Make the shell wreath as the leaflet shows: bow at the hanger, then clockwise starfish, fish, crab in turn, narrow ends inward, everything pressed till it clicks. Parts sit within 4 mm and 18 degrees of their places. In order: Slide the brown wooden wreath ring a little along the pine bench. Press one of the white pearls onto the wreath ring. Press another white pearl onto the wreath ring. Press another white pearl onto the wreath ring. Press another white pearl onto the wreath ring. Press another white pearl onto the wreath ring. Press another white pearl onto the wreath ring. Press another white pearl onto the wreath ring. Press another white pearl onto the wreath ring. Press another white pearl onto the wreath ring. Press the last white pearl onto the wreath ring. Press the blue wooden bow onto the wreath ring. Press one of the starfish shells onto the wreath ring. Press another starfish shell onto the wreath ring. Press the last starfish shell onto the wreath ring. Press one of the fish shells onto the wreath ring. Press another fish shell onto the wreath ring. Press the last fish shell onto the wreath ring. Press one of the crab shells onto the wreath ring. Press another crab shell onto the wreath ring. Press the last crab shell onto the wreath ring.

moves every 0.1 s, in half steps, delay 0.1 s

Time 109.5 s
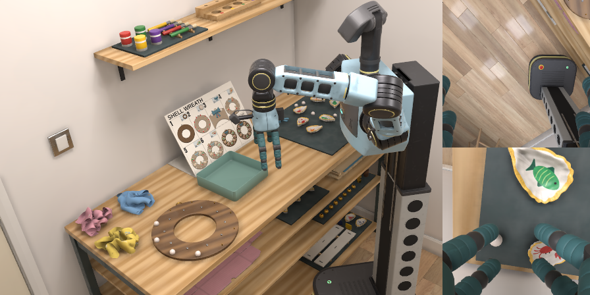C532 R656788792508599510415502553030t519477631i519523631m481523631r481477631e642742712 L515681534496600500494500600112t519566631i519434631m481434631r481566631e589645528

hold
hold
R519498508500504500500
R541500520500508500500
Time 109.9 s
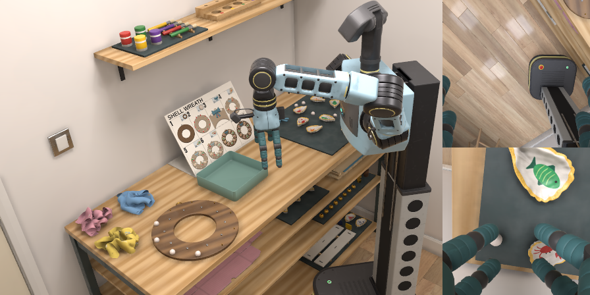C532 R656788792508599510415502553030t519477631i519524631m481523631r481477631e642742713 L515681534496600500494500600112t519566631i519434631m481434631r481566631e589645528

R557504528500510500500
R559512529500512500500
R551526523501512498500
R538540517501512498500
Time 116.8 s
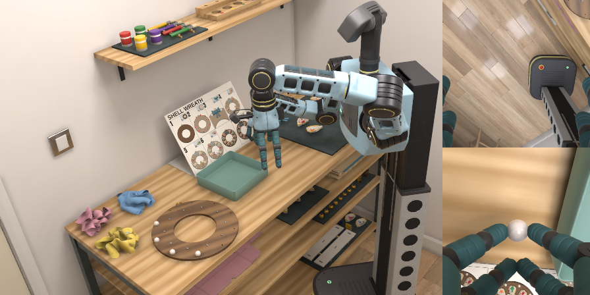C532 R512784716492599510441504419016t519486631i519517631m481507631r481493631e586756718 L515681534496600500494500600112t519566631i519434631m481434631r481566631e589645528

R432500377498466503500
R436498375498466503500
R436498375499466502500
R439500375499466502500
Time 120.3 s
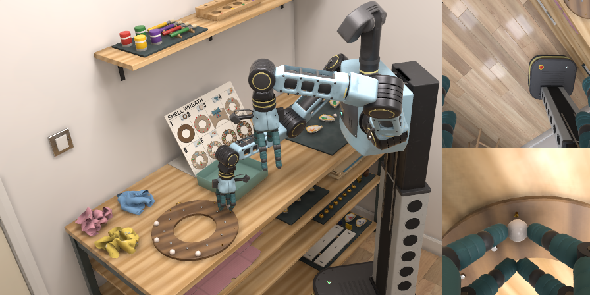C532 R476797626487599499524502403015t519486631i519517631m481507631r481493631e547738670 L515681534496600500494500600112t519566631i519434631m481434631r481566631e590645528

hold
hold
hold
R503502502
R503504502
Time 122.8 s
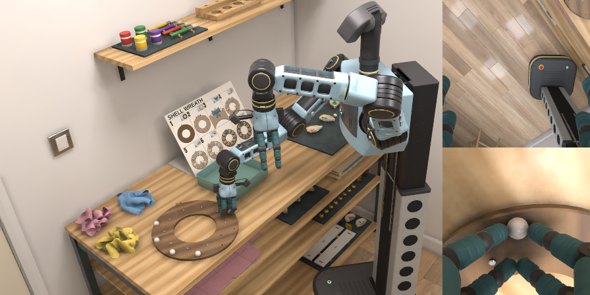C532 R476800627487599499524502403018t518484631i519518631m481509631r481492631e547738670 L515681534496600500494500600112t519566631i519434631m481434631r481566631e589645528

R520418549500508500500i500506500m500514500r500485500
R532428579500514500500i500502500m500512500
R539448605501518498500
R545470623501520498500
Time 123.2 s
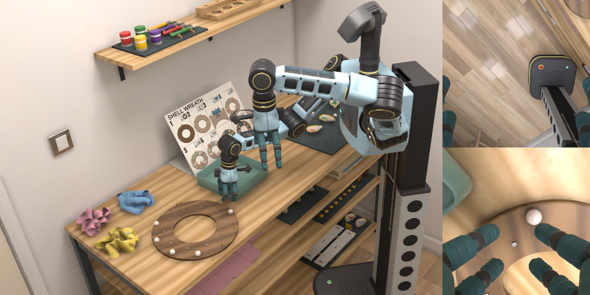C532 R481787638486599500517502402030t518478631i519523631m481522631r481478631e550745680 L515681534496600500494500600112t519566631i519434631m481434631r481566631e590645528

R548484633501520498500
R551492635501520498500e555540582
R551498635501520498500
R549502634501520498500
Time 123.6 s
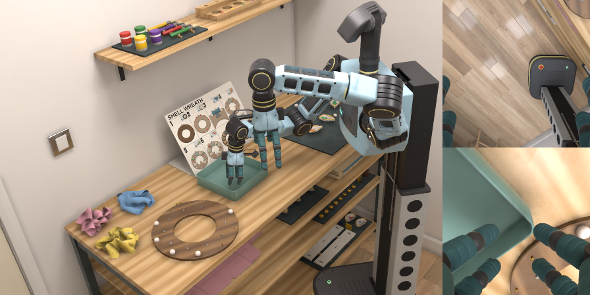C532 R489785660486599501506502400029t518478631i519523631m481523631r481477631e560752695 L515681534496600500494500600112t519566631i519434631m481434631r481566631e589645528

R548504633502520497500
R549504631502520497500
R551502632501520498500
R553502632501520498500
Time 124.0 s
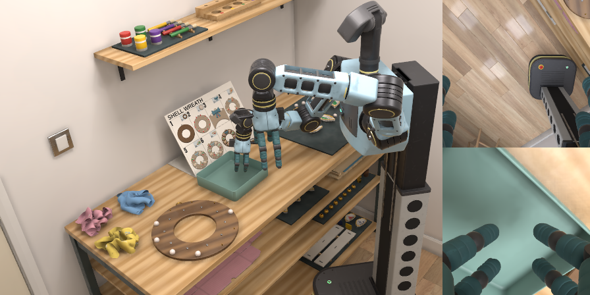C532 R496786679487599503496502400029t518478631i519523631m481523631r481477631e567754706 L515681534496600500494500600112t519566631i519434631m481434631r481566631e589645528

R553504632501520498500e568500562
R553502632501520498500e568496556
R553498632501520498500e567492554
R552496634501522498500e564488551
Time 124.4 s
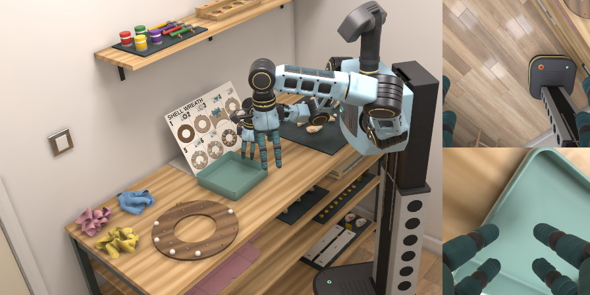C532 R506786704488599504483502402029t518478631i519523631m481523631r481477631e583755719 L515681534496600500494500600112t519566631i519434631m481434631r481566631e589645528

R551496635501522498500e561484546
R548498635501522498500e557482540
R548498635501520498500e554482535
R551498635501520498500e550482530
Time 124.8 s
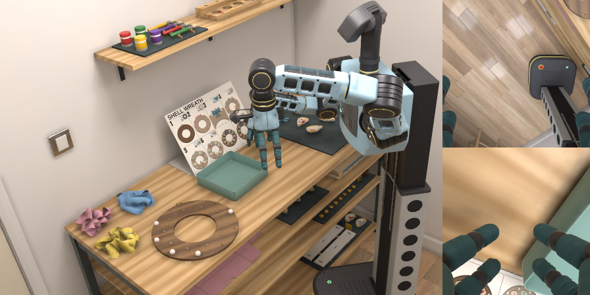C532 R513786723489599505472502404029t518478631i519523631m481523631r481477631e591753725 L515681534496600500494500600112t519566631i519434631m481434631r481566631e589645528

R552498636501520498500
R554500635503520500500
R552502634503520500500
R551500632503520500500
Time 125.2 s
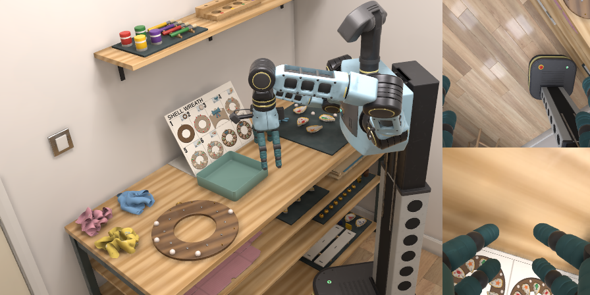C532 R522786749489599506460502408029t518478631i519523631m481523631r481477631e601749731 L515681534496600500494500600112t519566631i519434631m481434631r481566631e589645528

R551498632501520498500
R551496632501522498500
R552496631503522500500
R552500628503522500500
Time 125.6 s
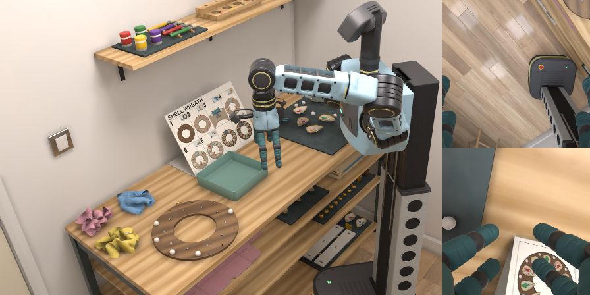C532 R531785771491599507449502414029t518478631i519523631m481523631r481477631e604745735 L515681534496600500494500600112t519566631i519434631m481434631r481566631e589645528

R550502630503520500500
R550502630503520500500
R549500631503520500500
R549498628503522500500
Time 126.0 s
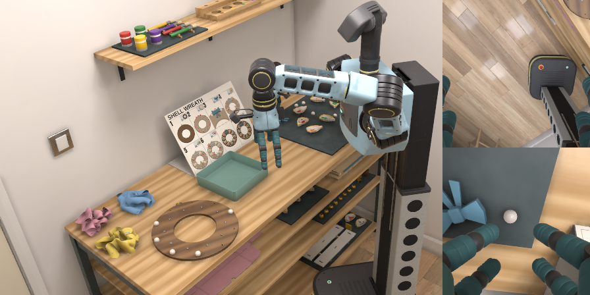C532 R538786790492599509441502419029t518478631i519523631m481523631r481477631e603741739 L515681534496600500494500600112t519566631i519434631m481434631r481566631e589645528

R549498621503522500500
R543506600503518500500
R536512577503514500500
R522512546503510500500
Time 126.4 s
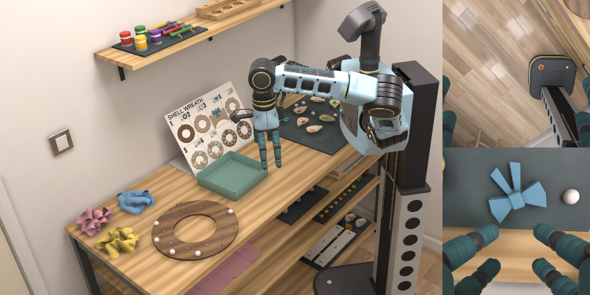C532 R546787810493599509432502427029t518478631i519523631m481523631r481477631e597733745 L515681534496600500494500600112t519566631i519434631m481434631r481566631e589645528

hold
hold
hold
hold
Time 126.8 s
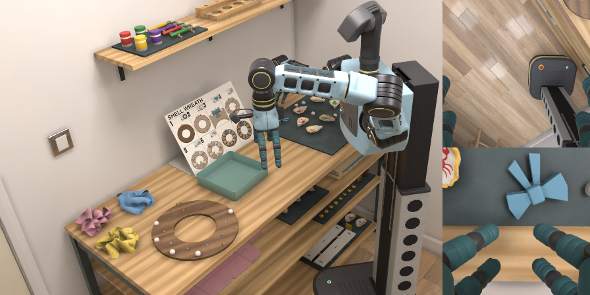C532 R547788813493599510430503429029t518478631i519523631m481523631r481477631e596732746 L515681534496600500494500600112t519566631i519434631m481434631r481566631e589645528

hold
hold
R502498497
R502498494
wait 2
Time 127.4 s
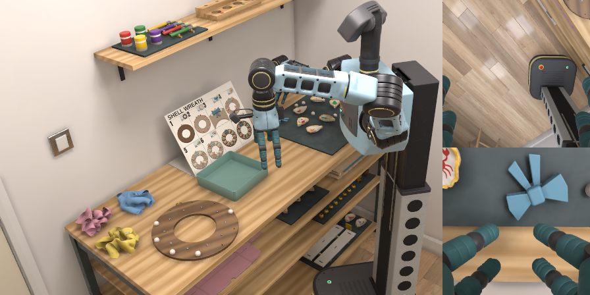C532 R547788813493599511430503429029t518478631i519523631m481523631r481477631e597733746 L515681534496600500494500600112t519566631i519434631m481434631r481566631e589645528

hold
hold
B494495500
B484486500
B472476500
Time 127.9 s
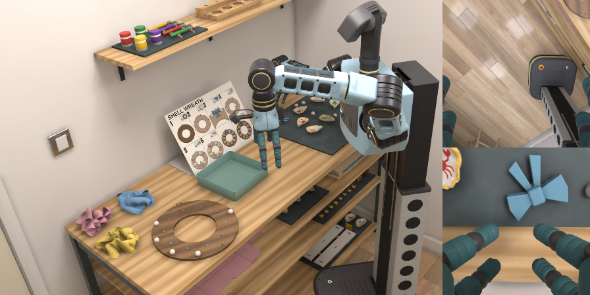C532 R548787814494599511430504429029t518478631i519523631m481523631r481477631e599733748 L516682535496600500494499600112t519566631i519434631m481434631r481566631e592645530

B462468500
B457463500
B458464500
B463468500
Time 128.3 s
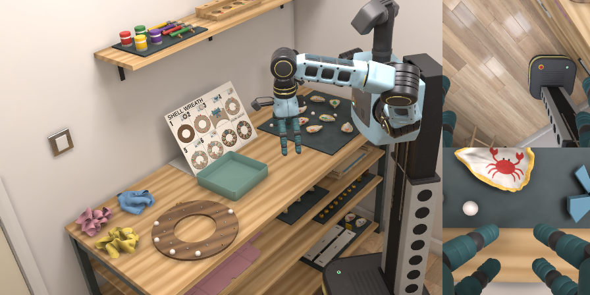C532 R566788831493599510430502429029t518478631i519523631m481523631r481477631e615733764 L535680553495600500494500600112t519566631i519434631m481434631r481566631e608645546

R492496494 B472476500
B484486500
hold
hold
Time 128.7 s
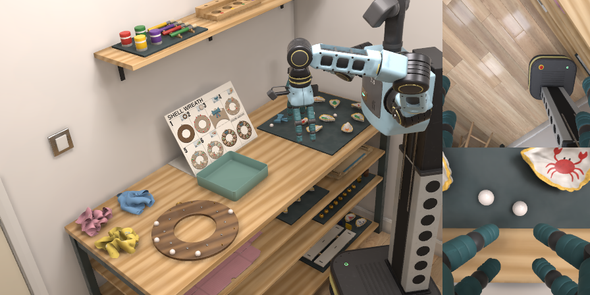C532 R573788839493599510430503429029t518478631i519523631m481523631r481477631e622733771 L541681561495600500493500600112t519566631i519434631m481434631r481566631e614645553

hold
hold
hold
hold
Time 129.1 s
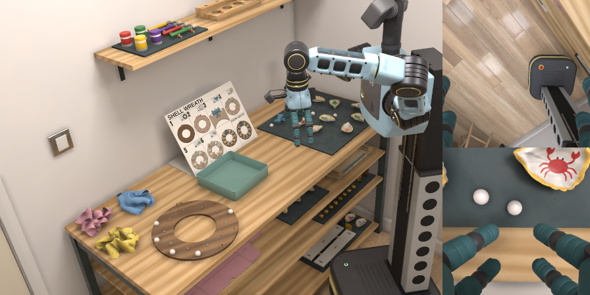C532 R571788838493599511430503429029t518478631i519523631m481523631r481477631e621732771 L539681559496600500494500600112t519566631i519434631m481434631r481566631e614645553

hold
hold
hold
hold
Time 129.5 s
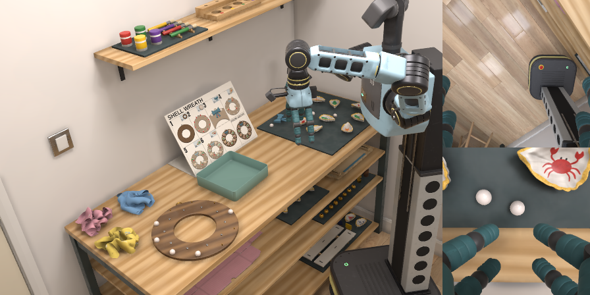C532 R572788838493599511430503429029t518478631i519523631m481523631r481477631e621732771 L540681560496600500494500600112t519566631i519434631m481434631r481566631e614645553

hold
hold
R504512498
R504526498
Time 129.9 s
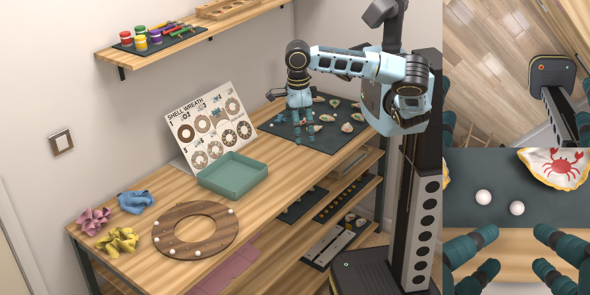C532 R572788838493599511430503429029t518478631i519523631m481523631r481477631e621733771 L540681560496600500494500600112t519566631i519434631m481434631r481566631e614645553

R502536497
R501538498500500503500
R501526498
hold
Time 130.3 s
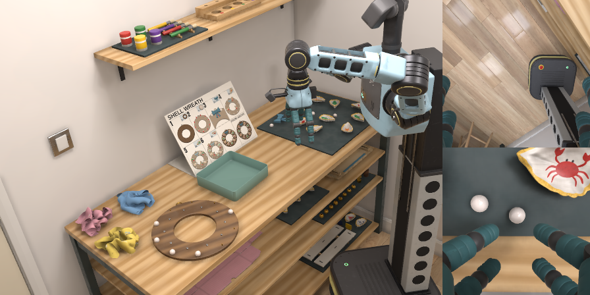C532 R572794838493599510430502429029t518478631i519523631m481523631r481477631e620734770 L540681560496600500494500600112t519566631i519434631m481434631r481566631e614645553

R504502498500500500500
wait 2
R501498498
R497510500
R493532505
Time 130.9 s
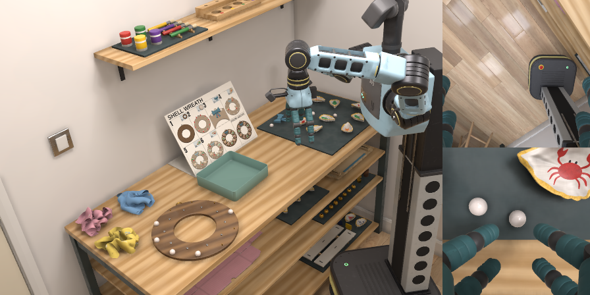C532 R572795838493599510430502429029t518478631i519523631m481523631r481477631e620734770 L540681560496600500494500600112t519566631i519434631m481434631r481566631e614645553

R492544507
R493544505
R499532502
R500520500
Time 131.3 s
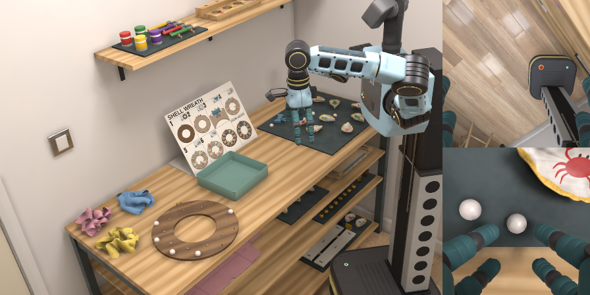C532 R571801839493599510430502429029t518478631i519523631m481523631r481477631e616733770 L540681560496600500494500600112t519566631i519434631m481434631r481566631e614645553

R501510498
hold
hold
hold
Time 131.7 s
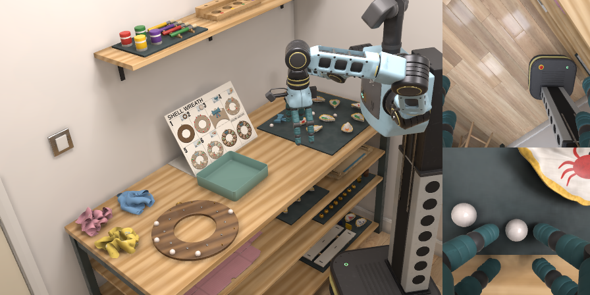C532 R570804839493599510430502429029t518478631i519523631m481523631r481477631e614733770 L540681560496600500494500600112t519566631i519434631m481434631r481566631e614645553

Rt500504500i500496500m500495500r500505500
hold
Ri500496500m500495500r500505500
R503496500t500504500i500496500m500495500r500505500
Rt500504500i500496500m500495500r500505500
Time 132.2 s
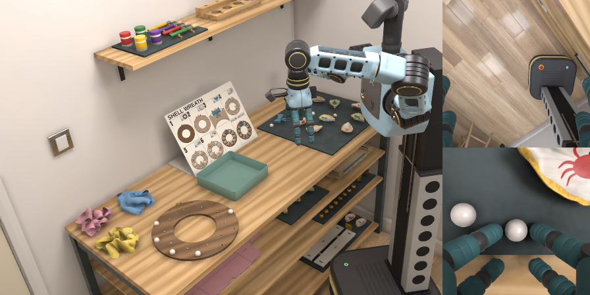C532 R570804839493599510430502429022t518481631i519519631m481518631r481482631e614733770 L540681560496600500494500600112t519566631i519434631m481434631r481566631e614645553

Rt500504500i500496500m500495500r500505500
Rt500504500i500496500m500495500r500505500
Rt500499500i500501500m500495500r500505500
Rm500495500r500505500
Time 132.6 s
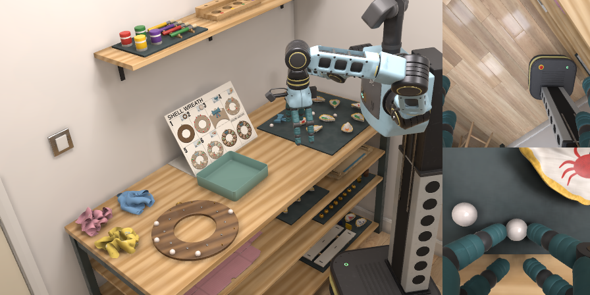C532 R571804840493599510430502429016t518485631i519516631m481513631r481487631e614733770 L540681560496600500494500600112t519566631i519434631m481434631r481566631e614645553

Rm500495500r500505500
Rm500495500r500505500
Rm500495500r500505500
Rt500502500i500497499m500498499r500503499
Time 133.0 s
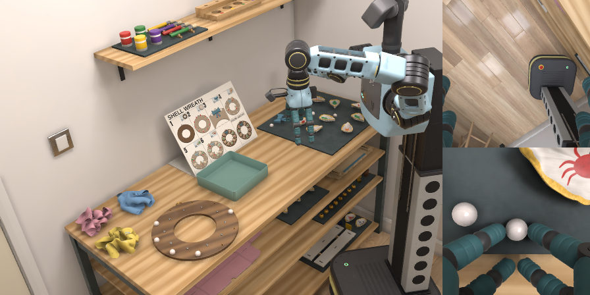C532 R571804840493599510430502429018t518483631i519518631m481507631r481492631e614733770 L540681560496600500494500600112t519566631i519434631m481434631r481566631e614645553

Rm500498499
Rt500504500i500496500m500497499r500503499
Rt500501500i500499500m500498499
Ri500498500m500497499r500504499
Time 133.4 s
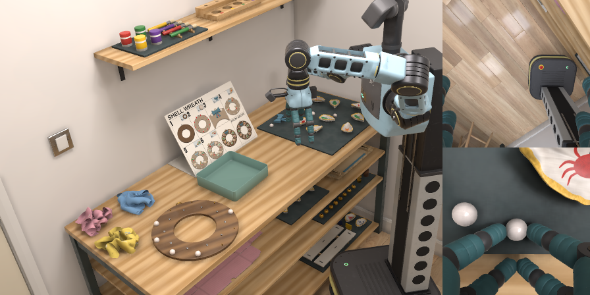C532 R571804840493599510430502429016t518485631i519516631m481507631r481493631e614733770 L540681560496600500494500600112t519566631i519434631m481434631r481566631e614645553

R501488498i500498499
R501468498t500502499i500497499m500496498r500504498
R499442494
R494422485500496500500
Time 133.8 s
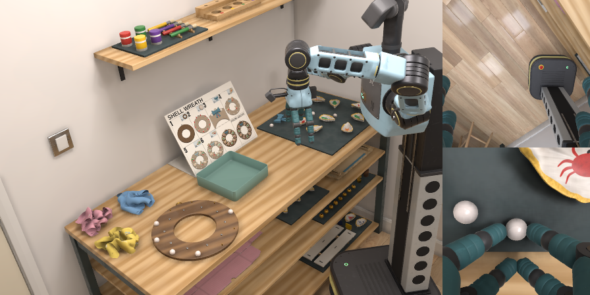C532 R570801840493599510430502429016t518485631i519516631m481507631r481494631e616733770 L540681560496600500494500600112t519566631i519434631m481434631r481566631e614645553

R479414463500494500500m500496499
R460420435500492500500r500504499
R443438408500492500500
R432462390500490500500
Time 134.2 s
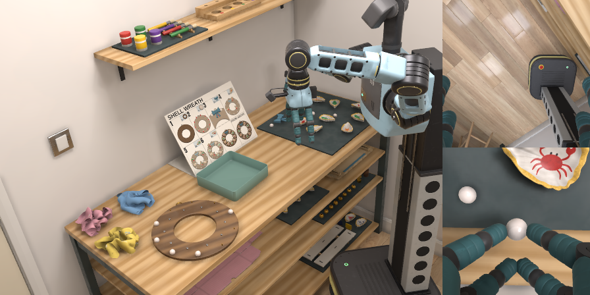C532 R566788833492599511432503427015t518485631i519516631m481507631r481494631e622735769 L540681560496600500494500600112t519566631i519434631m481434631r481566631e614645553

R427480380497490500500
R423494375497490500500
R423498375497490500500
R420500375497490500500
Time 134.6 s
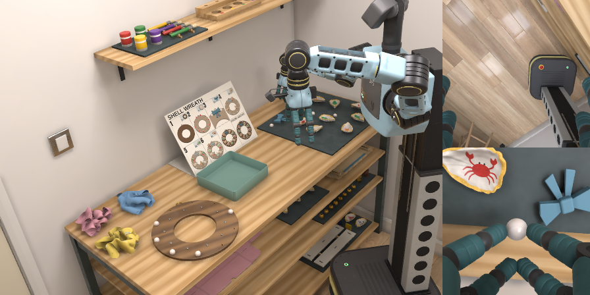C532 R555784816492599511436504423015t518485631i519516631m481507631r481494632e622739767 L540681560496600500494500600112t519566631i519434631m481434631r481566631e614645553

R422500376496490502500
R422500376498490503500
R422500376498490503500
R422498376499490502500e442520470
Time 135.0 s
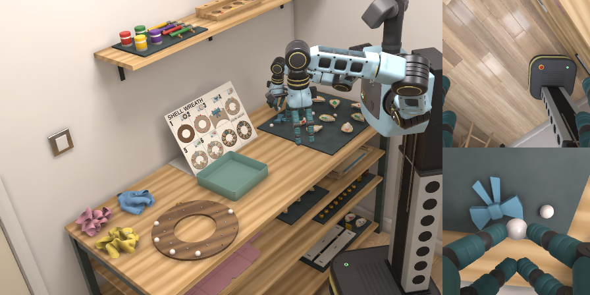C532 R540785793492599510441503420015t518485631i519516631m481507631r481494632e615743762 L540681560496600500494500600112t519566631i519434631m481434631r481566631e614645553

R422496376499490502500
R420496375497490500500
R421498378499490502500
R422498379499490502500
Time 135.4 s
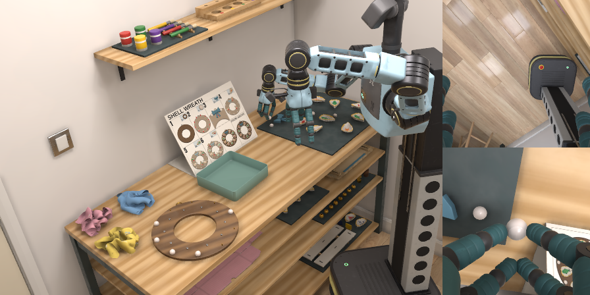C532 R526785772491599510445503416015t518485631i519516631m481507631r481494632e604745756 L540681560496600500494500600112t519566631i519434631m481434631r481566631e614645553

R424498381499490502500
R424496381499490502500
R425496382499492502500
R425496382499492502500
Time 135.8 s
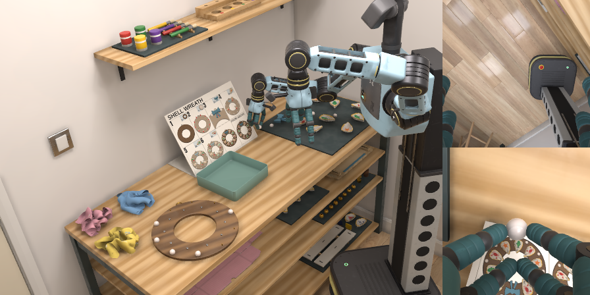C532 R515785755491599509449503414015t518485631i519516631m481507631r481494632e594746750 L540681560496600500494500600112t519566631i519434631m481434631r481566631e614645553

R424494381499490502500
R424494381499490502500
R425496382499490502500
R427500383499490502500
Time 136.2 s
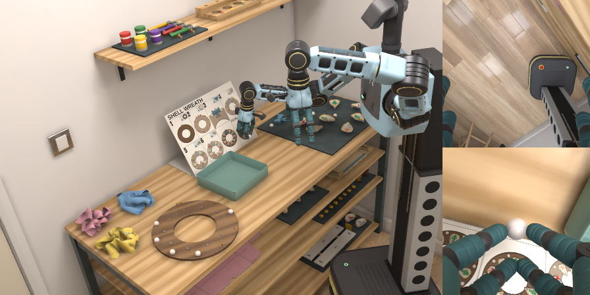C532 R500784732491599508454503411015t518485631i519516631m481507631r481494632e578742735 L540681560496600500494500600112t519566631i519434631m481434631r481566631e615645553

R435504395500492503500
R449510413500492503500
R468512441
R484510469i500497499
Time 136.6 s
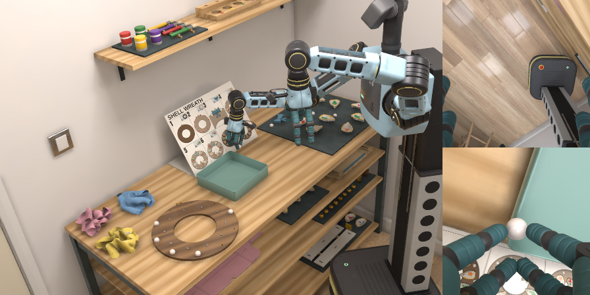C532 R489785715490599508459504409015t518485631i519516631m481507631r481494632e569736724 L540681559496600500494500600112t519566631i519434631m481434631r481566631e615645553

hold
hold
hold
hold
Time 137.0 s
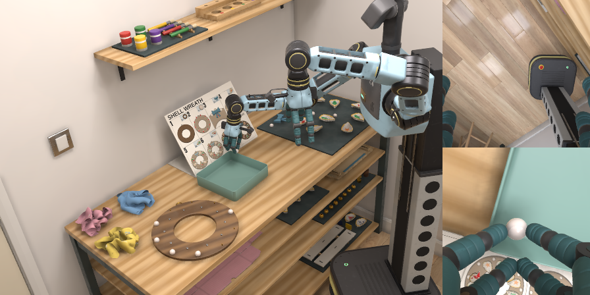C532 R488786712490599508459503409015t518485631i519516631m481507631r481494632e568736722 L540681559496600500494500600112t519566631i519434631m481434631r481566631e615645553

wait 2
R503498502
R502498504
R502500504
hold
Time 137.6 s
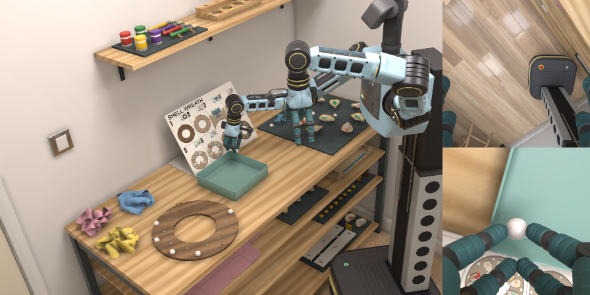C532 R487786712489599508459503409015t518485631i519516631m481507631r481494632e568736723 L540681559496600500494500600112t519566631i519434631m481434631r481566631e615645553

hold
hold
hold
B504503500
B510509500
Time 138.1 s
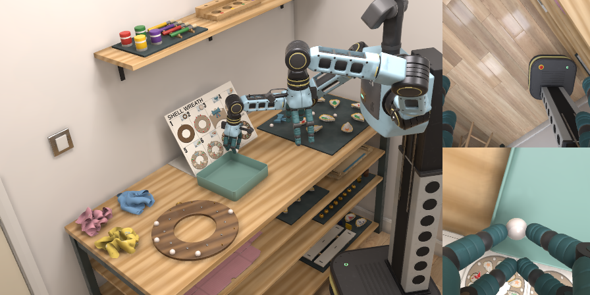C532 R487787713489599508459503409015t518485631i519516631m481507631r481494632e568736722 L540681559496600500494500600112t519566631i519434631m481434631r481566631e614645553

B518517500
B526524500
B533529500
B538534500
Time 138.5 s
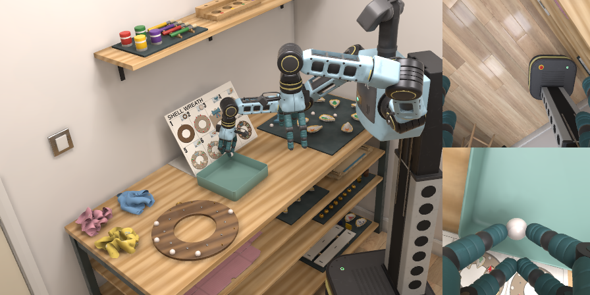C532 R480787705489599508459503409015t518485631i519516631m481507631r481494632e562736716 L533681552496600500494500600112t519566631i519434631m481434631r481566631e608645547

B543539500
R504496501 B547543500
B551546500
B552547500
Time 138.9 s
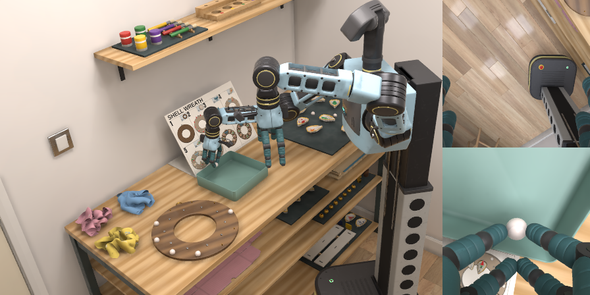C532 R463787686489599508459503409015t518485631i519516631m481507631r481494632e546736699 L515681533496600500494500600112t519566631i519434631m481434631r481566631e592645529

B553548500
B552547500
B551545499
B548543499
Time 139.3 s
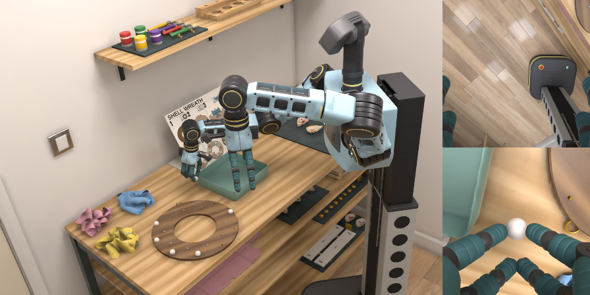C532 R442787664489599508459503409015t518485631i519516631m481507631r481494632e525736677 L495681511496600500494500600112t519566631i519434631m481434631r481566631e572645507

B544540500
B538535500
B533529500
B526524500
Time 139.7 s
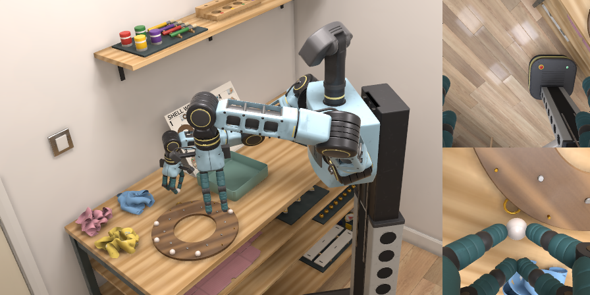C532 R424787645490599508459503409015t518485631i519516631m481507631r481494632e506736656 L477682492496600500494499600112t519566631i519434631m481434631r481566631e552645486

B519517500
B511510500
hold
hold
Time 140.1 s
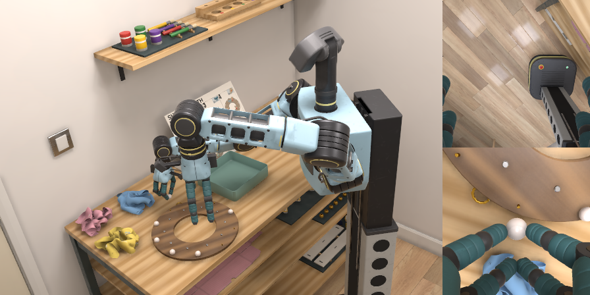C532 R419787640490599508459503409015t518485631i519516631m481507631r481494632e501736651 L472681486496600500494500600112t519566631i519434631m481434631r481566631e547645481

hold
hold
hold
hold
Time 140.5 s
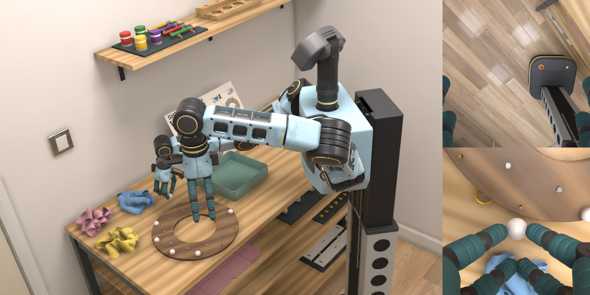C532 R420786641489599508459503409015t518485631i519516631m481507631r481494632e501736650 L473681487496600500494500600112t519566631i519434631m481434631r481566631e547645481

hold
hold
R498514503
R493532502
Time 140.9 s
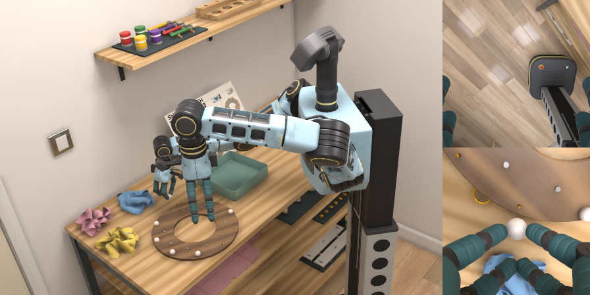C532 R420787640489599508459503409015t518485631i519516631m481507631r481494632e500736650 L472681487496600500494500600112t519566631i519434631m481434631r481566631e547645481

R492548501
R496550502
R502538501
R504524501
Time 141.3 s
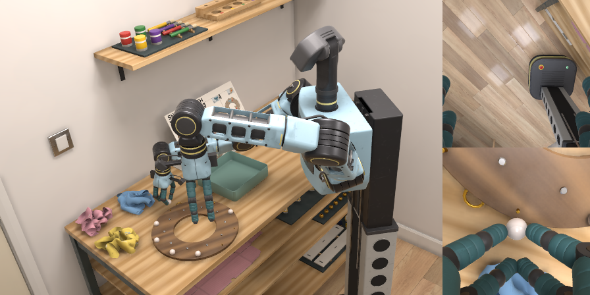C532 R418794641490599508459503409015t518485631i519516631m481507631r481494632e499735648 L472681487496600500494500600112t519566631i519434631m481434631r481566631e547645481

R504510501499500502500
hold
hold
R502498501t500501500
